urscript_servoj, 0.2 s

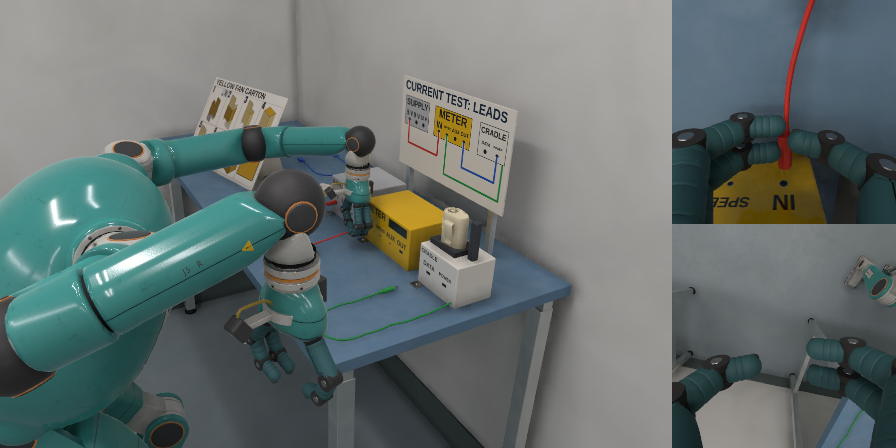R joints 118 140 -66 111 115 -110 -112, 268 -534 203, 0 0 -100, -43 90 0, 33, tips 0 -26 130, 12 24 131, -12 24 131. L joints 111 49 -61 76 88 -101 -34, 600 131 37, -5 0 -100, -9 100 0, 2, tips 0 12 129, 12 -7 131, -12 -9 131. Torso joints 330. Base. Camera 137 -1042 668, 30 85 -43, 94 -33 1
servoj([2.0567, 2.4450, -1.1590, 1.9307, 2.0062, -1.9207, -1.9548]) # right
rq_move(189) # right
set_thumb([0.000, -0.026, 0.130]) # right
set_index([0.012, 0.024, 0.131]) # right
set_middle([-0.012, 0.024, 0.131]) # right
servoj([1.9295, 0.8524, -1.0636, 1.3283, 1.5343, -1.7694, -0.5848]) # left
rq_move(250) # left
set_thumb([0.000, 0.012, 0.129]) # left
set_index([0.012, -0.007, 0.131]) # left
set_middle([-0.012, -0.009, 0.131]) # left
set_torso([0.330])
set_base([0.000, 0.000, 0.0000])

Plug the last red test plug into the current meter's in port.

servoj([2.0571, 2.4456, -1.1587, 1.9312, 2.0071, -1.9208, -1.9545]) # right
rq_move(188) # right
set_index([0.012, 0.025, 0.130]) # right
set_middle([-0.012, 0.025, 0.130]) # right
servoj([1.9293, 0.8463, -1.0638, 1.3329, 1.5238, -1.7604, -0.5591]) # left
rq_move(255) # left
set_thumb([0.000, -0.007, 0.116]) # left
set_index([0.012, 0.009, 0.120]) # left
set_middle([-0.012, 0.009, 0.119]) # left
